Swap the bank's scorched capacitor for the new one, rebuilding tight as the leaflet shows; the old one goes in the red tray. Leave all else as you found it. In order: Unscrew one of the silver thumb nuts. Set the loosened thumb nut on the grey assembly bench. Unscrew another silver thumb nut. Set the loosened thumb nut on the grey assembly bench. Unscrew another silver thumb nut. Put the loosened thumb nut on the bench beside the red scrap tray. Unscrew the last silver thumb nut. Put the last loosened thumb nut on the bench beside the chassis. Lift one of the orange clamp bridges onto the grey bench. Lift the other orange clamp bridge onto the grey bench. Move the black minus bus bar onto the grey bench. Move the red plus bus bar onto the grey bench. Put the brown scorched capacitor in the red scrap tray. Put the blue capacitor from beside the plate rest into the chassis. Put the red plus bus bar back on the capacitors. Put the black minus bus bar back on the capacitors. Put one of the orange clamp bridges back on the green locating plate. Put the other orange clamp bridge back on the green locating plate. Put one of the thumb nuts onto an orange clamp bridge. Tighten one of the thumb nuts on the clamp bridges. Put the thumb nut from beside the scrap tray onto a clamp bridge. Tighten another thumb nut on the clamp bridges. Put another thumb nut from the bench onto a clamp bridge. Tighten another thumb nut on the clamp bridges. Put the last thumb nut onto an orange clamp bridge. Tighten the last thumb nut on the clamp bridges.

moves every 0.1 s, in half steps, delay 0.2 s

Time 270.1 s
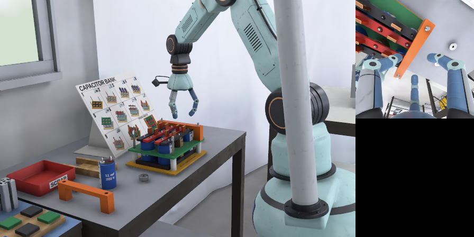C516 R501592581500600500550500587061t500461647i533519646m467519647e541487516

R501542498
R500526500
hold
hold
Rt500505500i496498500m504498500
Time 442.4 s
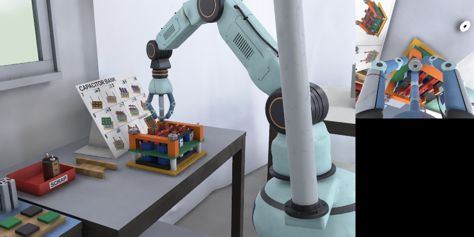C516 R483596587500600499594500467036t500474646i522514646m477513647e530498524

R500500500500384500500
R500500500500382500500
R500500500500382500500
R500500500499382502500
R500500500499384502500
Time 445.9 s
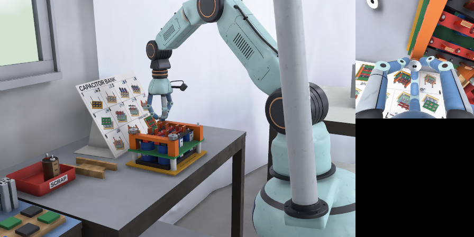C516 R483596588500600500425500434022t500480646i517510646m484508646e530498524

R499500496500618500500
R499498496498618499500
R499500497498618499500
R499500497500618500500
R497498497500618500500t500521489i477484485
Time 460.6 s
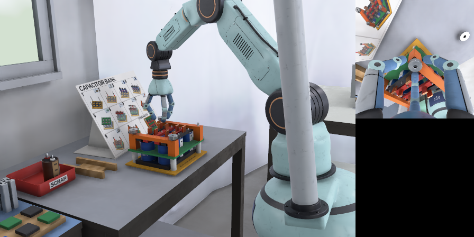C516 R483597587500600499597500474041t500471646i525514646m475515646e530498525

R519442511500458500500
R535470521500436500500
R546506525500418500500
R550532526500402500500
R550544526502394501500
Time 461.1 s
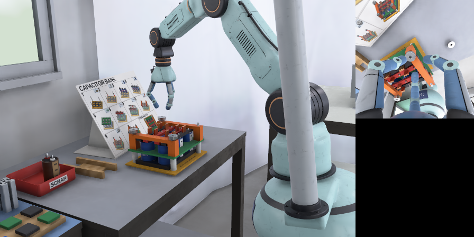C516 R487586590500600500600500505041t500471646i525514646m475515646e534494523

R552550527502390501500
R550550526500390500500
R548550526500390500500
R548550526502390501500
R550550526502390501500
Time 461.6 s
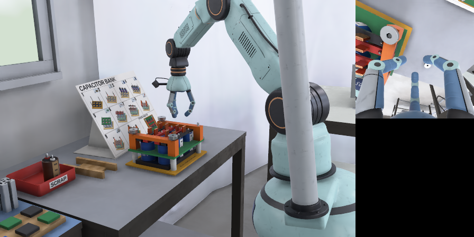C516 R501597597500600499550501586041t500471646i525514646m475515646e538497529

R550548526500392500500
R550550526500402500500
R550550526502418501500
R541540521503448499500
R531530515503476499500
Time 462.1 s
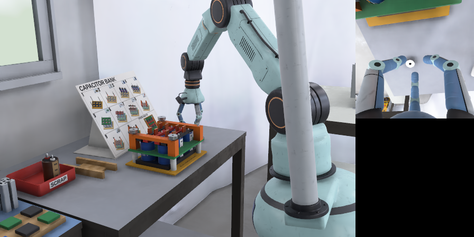C516 R515611605500600499453501588041t500471646i525514646m475515646e541502537

R514516507500492500500
hold
hold
hold
hold
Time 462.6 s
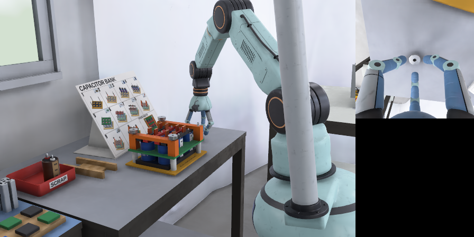C516 R522618609500600499432500574041t500471646i525514646m475515646e543506541

R500514500
R502530501
R500534500
R500530500
R500518500
R500506500
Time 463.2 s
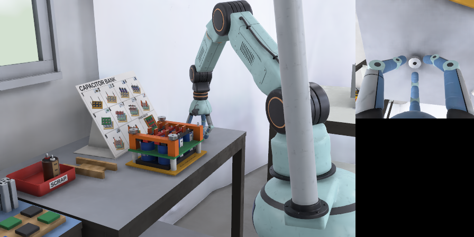C516 R522623609500600499432500574041t500471646i525514646m475515646e542508543

hold
Rt500503500i496498500m503497500
hold
Rt500503500m503498500
Rt500503500i496498500m504498500
Rt500503500i496498500
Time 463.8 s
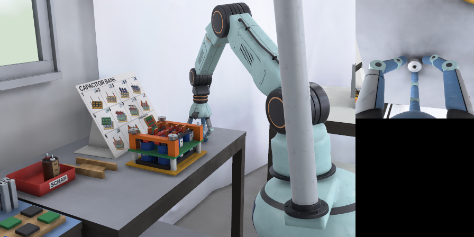C516 R522625609500600499432500574037t500474646i523513646m477513646e542509544

Rt500503500i496498500m504498500
Rt500503500i496498500m504498500
Rt500503501i499499500m504498500
Rt500499501m501500500
Rt500506497i490494495m510494495
Rt500515492i480488488m520488488
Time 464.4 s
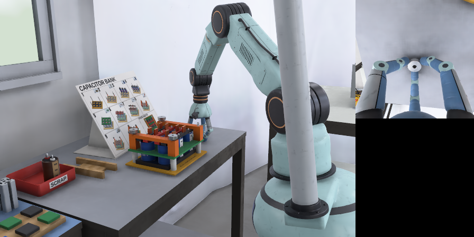C516 R522625609500600499432500574027t500478646i519511647m481511647e542509544

Rt500521489i473485483m526485483
Rt500519490
Ri475487485m524486485
hold
hold
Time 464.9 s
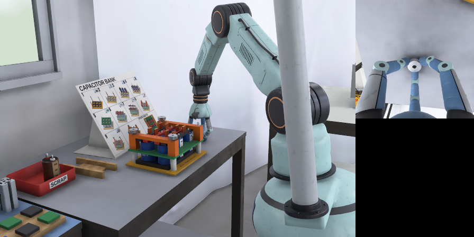C516 R522626609500600499432500574023t500480645i517509645m484510646e542509544

R500482500500498500500
R499462496500490500500
R499448480502464501500
R496440464502436501500
R493446455501412498500
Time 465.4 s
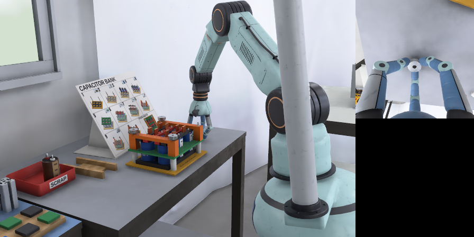C516 R522622608500600499430500571023t500480645i517509646m484510646e542507542

R494458451499398497500
R493462449498392499500
R494462447500392500500i475488485m523485485
R494460447500392500500
R493460449498392499500
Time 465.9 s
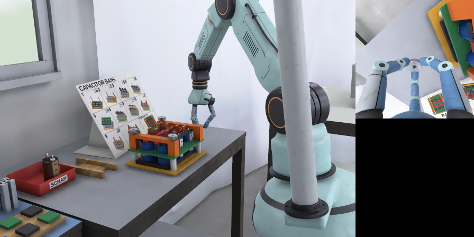C516 R520608596500600500400500496023t500480645i517509646m484510646e544495530

R493462449498394499500
R493464449500394500500
R494462447500390500500
R493462449500396500500
R493462449500414500500
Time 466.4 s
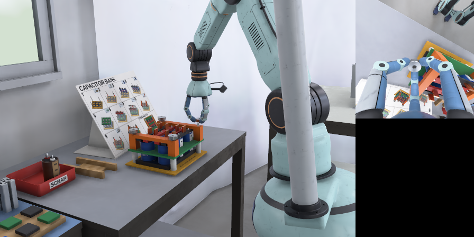C516 R519598582500600500452500412023t500480645i517510646m483509646e546485516

R493468453498438499500
R495488466498464499500
R499506480500486500500
R499508491500496500500
hold
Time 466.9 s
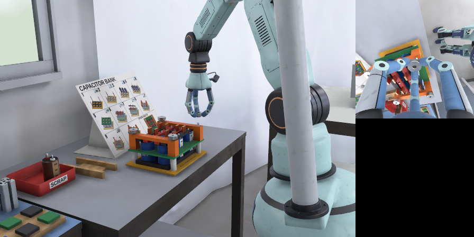C516 R517590569500600500520500402023t500480645i517510646m483509646e550478505

hold
hold
R498508499498496499500
R496516499498494499500
R498518499500496500500
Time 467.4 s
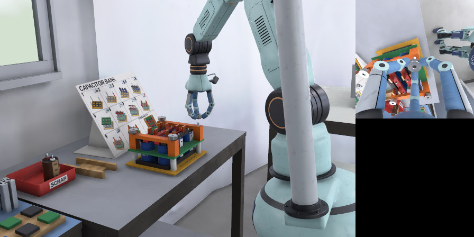C516 R517591568500600500522500402023t500480645i517510646m483509646e550478504

R500518500
R500516500
R500512500
R500506500
hold
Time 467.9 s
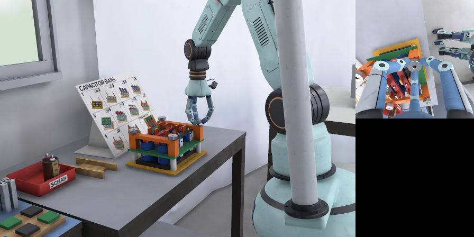C516 R517596567500600500525500403023t500480645i517510646m483509646e548480507

hold
R500502500500550500500
R500502500500600500500
R500502500500616500500
R500502500500616500500
R500500500500618500500
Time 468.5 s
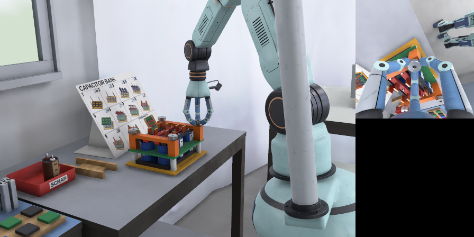C516 R517596568500600500487500401023t500480645i517509645m483510646e548480507

R500502500500618500500
R501502498498618499500
R503500499498616499500
R503502499500620500500
R501502498500620500500
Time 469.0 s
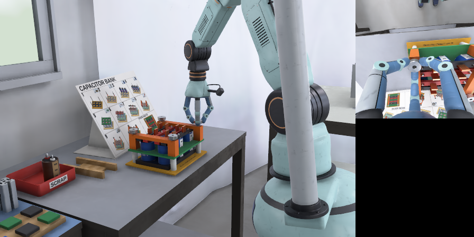C516 R517596568500600500406500467023t500480645i516509645m483510646e548480507

R501500498498618499500
R501502498498618499500
R501502498500618500500
R501500498500616500500
R501502498500616500500
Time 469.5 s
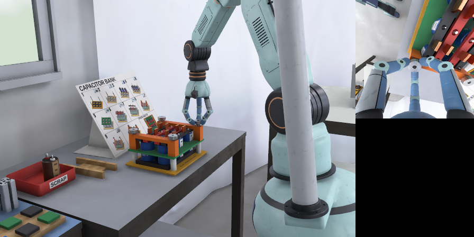C516 R517596568500600500431500572023t500480645i516510645m483510646e548480507

R501502498500618500500
R501500498499618502500
R501502498497618501500
R501502498498616499500
R501502498500618500500
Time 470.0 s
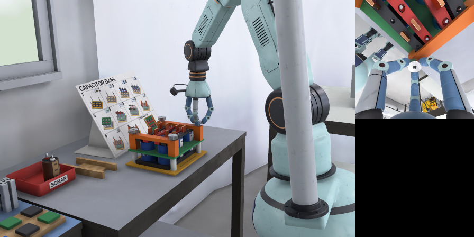C516 R517596568500600500535500594023t500480645i517510646m483510646e548480507

R501502498500618500500
R501502498500620500500
R499502497498618499500
R499502497498616499500t500514494i481491490m518488489
R500502500500616500500t500505498i493497497m506496497
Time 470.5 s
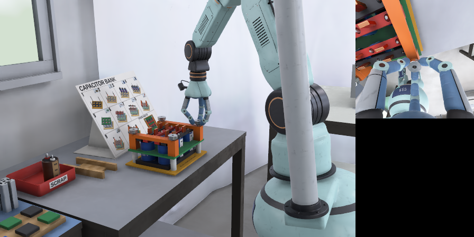C516 R517596568500600500600500509023t500480645i517509646m483510646e548480507

R500502500500610500500t500499500i501500500m499500500
R500502500500570500500t500497500i502502500m497501500
R500502500500524500500t500497500i502502500m497501500
Rm498501500
Rt500500499
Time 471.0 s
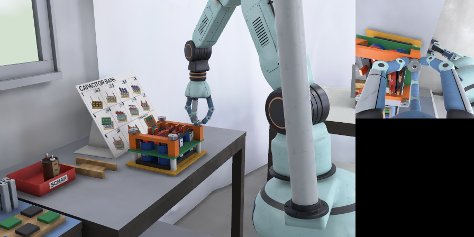C516 R517596567500600500564500424027t500478645i519510646m482511646e548480507

R500500500500492500500t500499500i503502500m497502500
R500500500500450500500t500498501
R500500500500406500500
R500500500500386500500t500498501i502501501
R500500500500382500500m499500501
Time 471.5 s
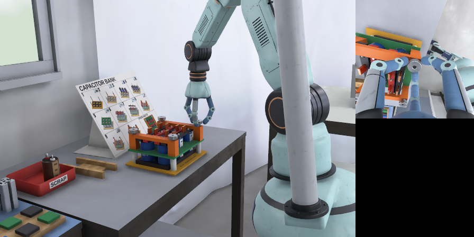C516 R517597567500600500575500434033t500475645i522512646m478513646e548480507

R500500500500382500500
R500500500500382500500
R500500500499380502500
R500498500499384502500
R499498502502382501500
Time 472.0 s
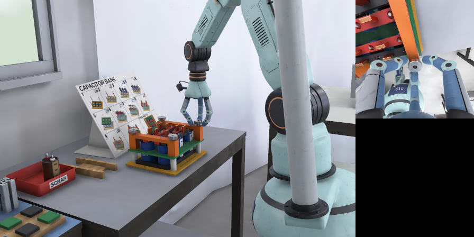C516 R517597567500600500592500538037t500474646i524513647m477513647e548480507

R499500502502382501500
R500500500500382500500
R500500500500382500500
R500500500500382500500
R500500500500384500500
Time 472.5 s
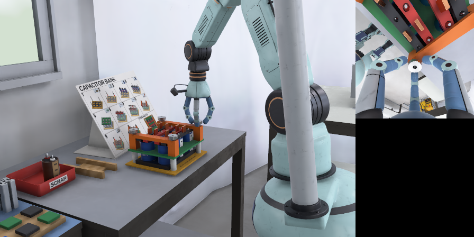C516 R517596568500600500506500600037t500474646i524513647m477513647e548480507

R500500500500384500500
R500500500500384500500
R500500500500382500500
R500500500500382500500
R498500499500382500500
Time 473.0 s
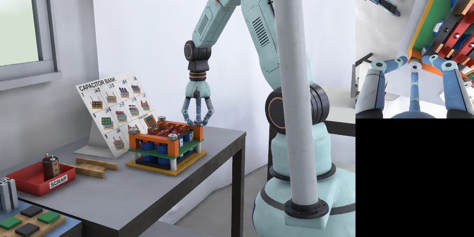C516 R517596568500600500413500549037t500474646i524513647m477513647e548480507

R498500499502382501500
R500500500502384501500
R500500500500384500500
R500500500500382500500
R500500500500380500500t500504501i495497500m505497500
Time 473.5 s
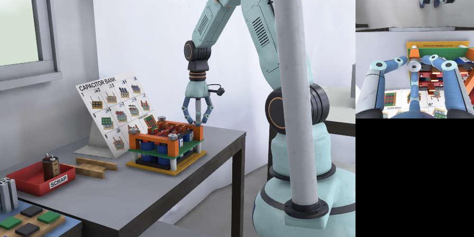C516 R517596568500600500419500442037t500474646i524513647m477513647e548480507

R500500500502382501500
R500500500502392501500t500505500i495497500m505497500
R500500500500434500500t500506500i495497500m505497500
R500500500500476500500t500506500i495497500m505497500
Rt500502499i498499499m502499499
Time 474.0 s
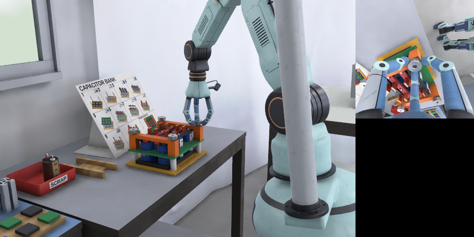C516 R517596568500600500515500401028t500478647i520511647m481511647e548480507

R500500500t500509496i488492494m512494494
R500500500500510500500t500517491i479487487m521488487
R500500500500550500500
R500500500500594500500i481488488
R500498500498614499500i479488488m520488488
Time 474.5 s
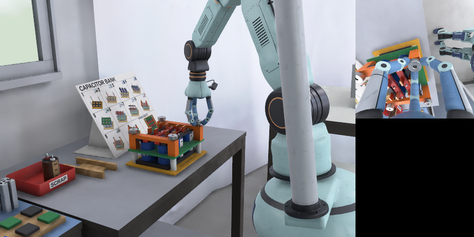C516 R517596568500600500522500403024t500480647i517511647m483509647e548480507

R500498500498618499500t500518491i477487486m522486486
R500500500500618500500t500521489i474486483m524485483
R501498498500616500500i473485482m526484482
R501498498500618500500
R500498500498618499500i474485483
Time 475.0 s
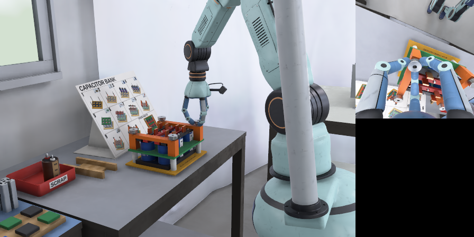C516 R517597568500600500429500430023t500480647i517510647m484509646e548480507

R499498497498618499500
R499498497500618500500
R499498497500616500500
R499498497500618500500
R499498497499620502500
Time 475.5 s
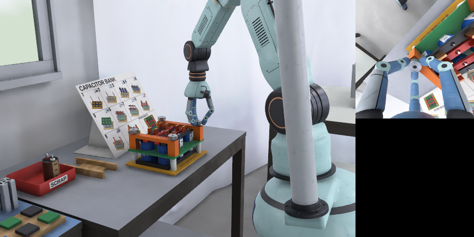C516 R517597568500600500406500534022t500480647i517510646m484509646e548480507

R499498497499618502500
R498498499500618500500
R498498499500618500500
R498498499500618500500
R498498499500618500500
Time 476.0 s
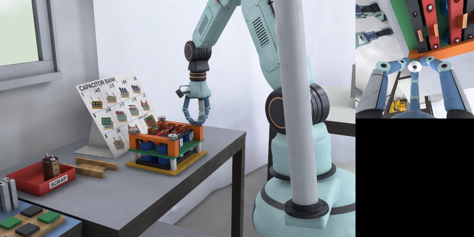C516 R517597568500600500490500599022t500480647i517510646m484509646e548480507

R496498499500618500500
R498498499500618500500
R497498501500618500500
R497498501500618500500
R497498501500618500500
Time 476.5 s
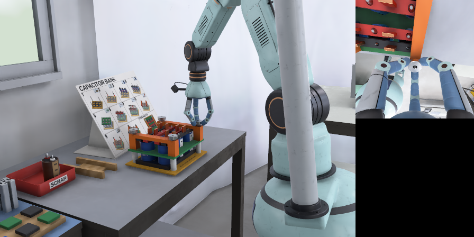C516 R517597568500600500585500552022t500481646i517510646m484509646e548480507

R497498501500618500500t500516492i479489488m519487488
R498498499500618500500t500506498i492496497m507495497
R500498500502610501500t500499500i501500500m499500500
R500500500500568500500t500497500i502501500m497502500
R500500500t500495500i504502500m496502500
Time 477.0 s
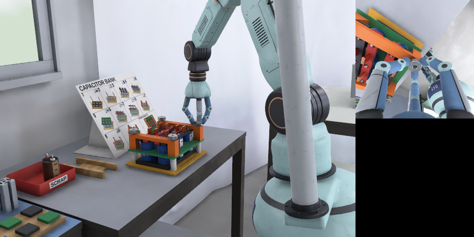C516 R517597567500600499584500445023t500480647i518510647m484510646e548480508

Rt500494499i504503499m494503499
Rm495502500
Rt500498500
R500500500500492500500
R500500500502450501500
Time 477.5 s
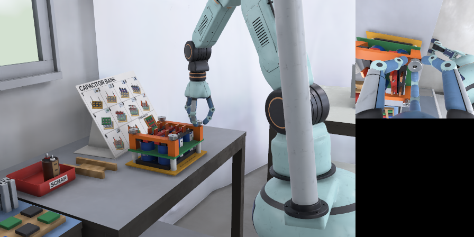C516 R517597568500600500564500423036t500473646i523513646m478513646e548480507

R500500500502406501500
R500500500500388500500
R500500500500384500500
R500500500500382500500
R500500500502382501500
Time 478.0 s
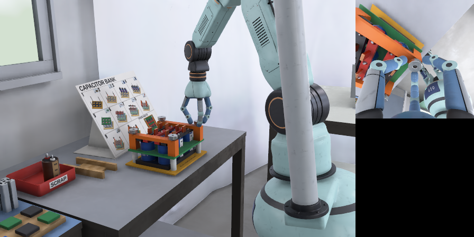C516 R517597567500600500596500472038t500473647i523514646m477513647e548480507

R500500500502384501500
R500500500500382500500
R500500500500382500500
R499500502500382500500
R500500500500384500500
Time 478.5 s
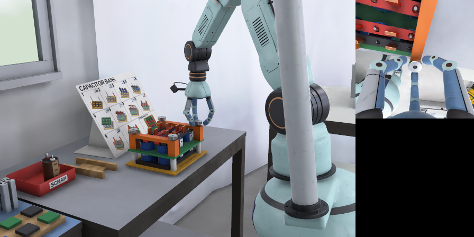C516 R517597567500600500567500574038t500473647i523514646m477513647e548480507

R500500500500384500500
R500500500500382500500
R500500500500382500500
R500500500500380500500
R500500500500382500500
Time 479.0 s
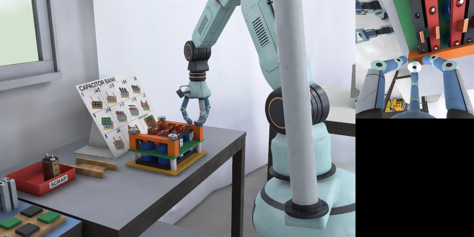C516 R517597568500600500463500593038t500473647i523514646m477513647e548480508

R500500500500384500500
R500500500500382500500
R500500500500384500500
R500500500500382500500
R500500500499384502500
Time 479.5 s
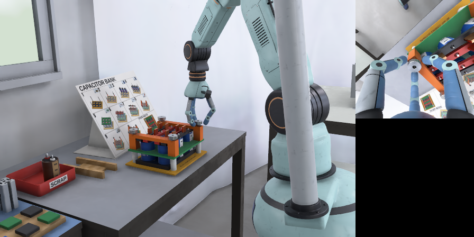C516 R517597568500600499400500506038t500473647i523514646m477513647e548480508

R500500500501382503500
R500500500502382501500
R500500500502384501500t500505500i496498500m504498500
R500500500500382500500
R500500500500390500500t500505500m504498500
